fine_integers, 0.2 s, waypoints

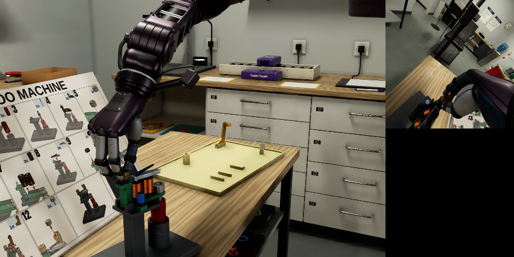R 501 76 169, 0 -1 -100, 59 80 -1, 9, tips 12 29 103, 20 50 105, 5 50 104, -8 34 49, -18 33 44. Base. Camera 435 683 402, -6 -96 -27, -100 7 0
50070,7594,16947,-9812,-29831,154,857,1151,2899,10335,1966,5012,10476,494,5018,10446,-807,3395,4857,-1784,3344,4380,0,0,0

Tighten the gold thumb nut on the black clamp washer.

50146,7602,16894,-15999,-26983,125,0,1457,4260,9804,1822,4208,10188,494,4311,10114,-811,3447,4808,-1776,3443,4327,4,-6,2
